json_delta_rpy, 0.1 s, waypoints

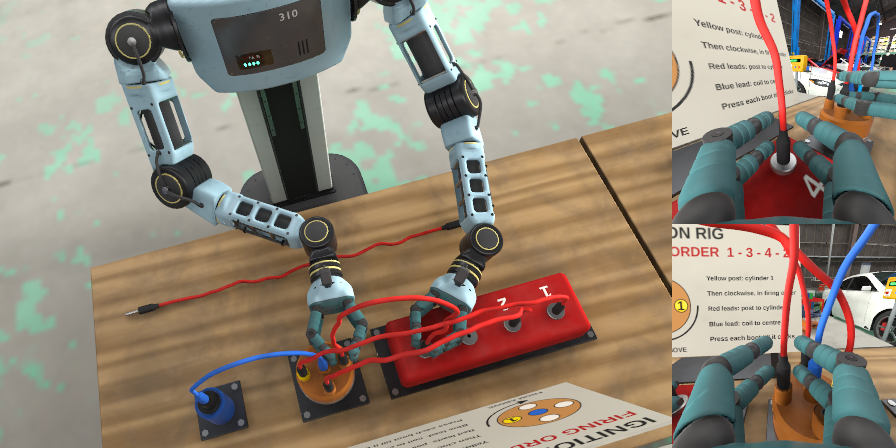R 671 -32 947, 100 -8 0, -8 -100 0, 21, tips 18 -19 131, 19 18 131, -19 18 131, -19 -18 131. L 685 119 910, 68 -73 0, -73 -68 0, 21, tips 19 19 131, 19 -18 131, -19 -18 131, -19 18 131. Base. Camera 907 -48 1878, -45 7 -89, 27 96 -6

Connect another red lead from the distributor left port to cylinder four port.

{"right": {"position": {"x": -6.9, "y": -2.3, "z": 0.0}, "rotation": {"roll": -1.4, "pitch": 1.3, "yaw": 1.5}, "grip": 0.18, "thumb": {"thumb_x": 0.0, "thumb_y": 1.3, "thumb_z": -0.1}, "index": {"index_x": 0.0, "index_y": -0.2, "index_z": -0.1}, "middle": {"middle_x": 0.0, "middle_y": 1.0, "middle_z": 0.0}, "ring": {"ring_x": 0.0, "ring_y": 0.0, "ring_z": 1.0}}, "left": {"position": {"x": -2.8, "y": 4.9, "z": 0.0}, "rotation": {"roll": 1.9, "pitch": 0.6, "yaw": -0.5}, "thumb": {"thumb_x": 0.0, "thumb_y": -1.1, "thumb_z": -0.3}, "index": {"index_x": 0.0, "index_y": 0.1, "index_z": 0.1}, "middle": {"middle_x": 0.0, "middle_y": 0.4, "middle_z": 0.1}, "ring": {"ring_x": 0.0, "ring_y": -0.2, "ring_z": 0.0}}, "base": {"forward": 0.4, "left": 0.4, "turn_left": 0.0}}
